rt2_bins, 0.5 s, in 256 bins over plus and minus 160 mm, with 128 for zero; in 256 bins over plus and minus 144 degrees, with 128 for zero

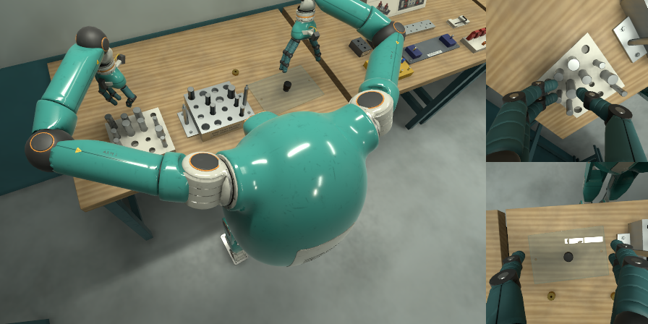R 371 -273 1047, -34 1 -94, 2 100 0, 126, tips 0 -75 146, 12 74 147, -12 74 147. L 457 357 1016, 0 -1 -100, -71 -70 1, 27, tips 0 23 145, 12 -22 146, -12 -22 146. Base. Camera -211 302 1771, 37 -26 -89, -43 -90 8

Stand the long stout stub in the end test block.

0 128 128 128 128 128 128 0 128 128 128 128 128 128 128 128 128 134 173 108 128 128 128 200 128 128 128 128 128 128 128 128 128 128 128 128
